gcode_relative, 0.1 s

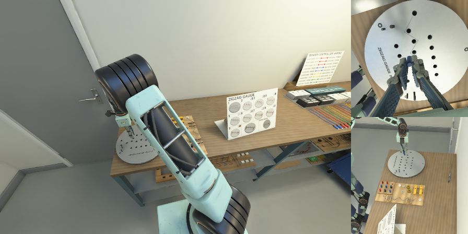R 506 290 108, 0 -1 -100, 100 -1 0, 10. Base. Camera 1 118 693, 71 -14 -69, -20 -98 0

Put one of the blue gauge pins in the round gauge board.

G91 G1 X3.2 Y16.7 Z-4.9 A0.0 B0.0 C0.0 S0.0
